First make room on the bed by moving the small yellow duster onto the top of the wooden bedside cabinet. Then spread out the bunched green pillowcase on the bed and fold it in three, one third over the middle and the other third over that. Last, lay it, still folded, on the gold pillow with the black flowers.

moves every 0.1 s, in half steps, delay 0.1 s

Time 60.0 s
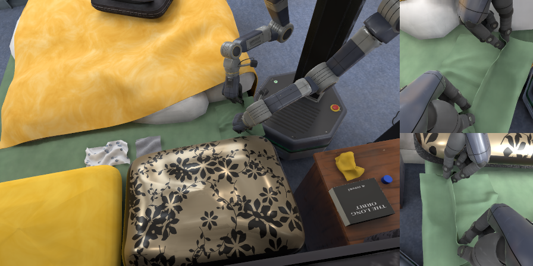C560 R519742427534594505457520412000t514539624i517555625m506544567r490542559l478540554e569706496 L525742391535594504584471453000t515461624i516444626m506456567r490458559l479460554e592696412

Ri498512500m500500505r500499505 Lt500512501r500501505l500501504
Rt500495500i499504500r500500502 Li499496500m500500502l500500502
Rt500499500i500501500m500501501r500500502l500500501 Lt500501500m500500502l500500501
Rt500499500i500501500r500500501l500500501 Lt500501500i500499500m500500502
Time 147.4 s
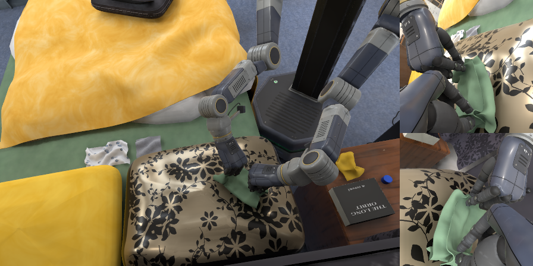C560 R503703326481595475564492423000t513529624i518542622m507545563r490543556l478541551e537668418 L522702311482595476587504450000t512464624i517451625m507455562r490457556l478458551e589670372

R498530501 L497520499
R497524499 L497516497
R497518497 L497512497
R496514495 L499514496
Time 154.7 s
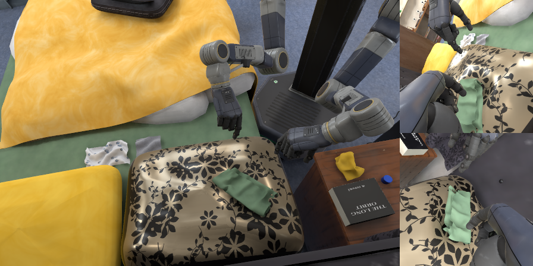C560 R502682361483596477542486410048t515503624i515590626m506544574r490540566l479539559e547680424 L549679330483596477595510470048t515496625i515410625m507456574r490460566l479461559e592683382

R489488584501526491500 L564488550509478501500e566544494
R492492562502520493500 L547492538507484502500e569534484
R494496536501512496500 L525498523506492500500e545518489
L510500509
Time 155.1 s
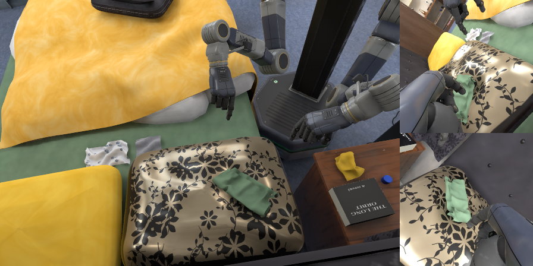C560 R500679377485597480524484404054t515499624i515594626m506544574r490540566l479539559e549685428 L562677340485597480598512486055t515501625i515406625m507456574r490460566l479461559e605693383

R498500505
L501498502
R501498502
hold
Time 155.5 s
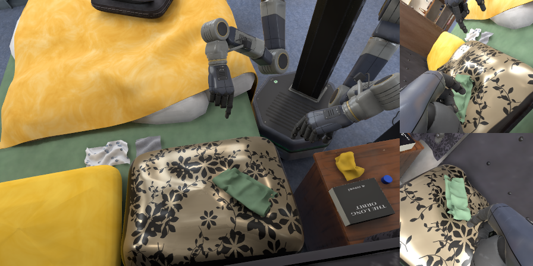C560 R499679378485597480524484404054t515499624i515594626m506544574r490540566l479539559e549685428 L562677340485597481598512486055t515501625i515406625m507456574r490460566l479461559e606693383

hold
hold
hold
hold
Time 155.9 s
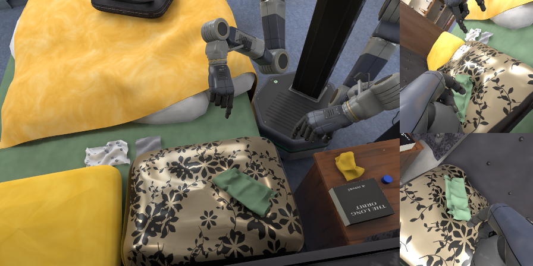C560 R499679378485597480524484404054t515499624i515594626m506544574r490540566l479539559e549685428 L562677340485597481598512486055t515501625i515406625m507456574r490460566l479461559e605693383

hold
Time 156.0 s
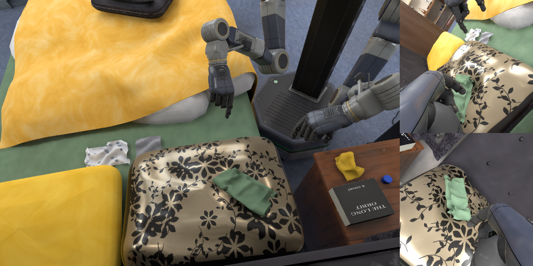C560 R499679378485597480524484404054t515499624i515594626m506544574r490540566l479539559e549685428 L562677340485597481598512486055t515501625i515406625m507456574r490460566l479461559e606693383

hold
hold
hold
hold
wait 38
done
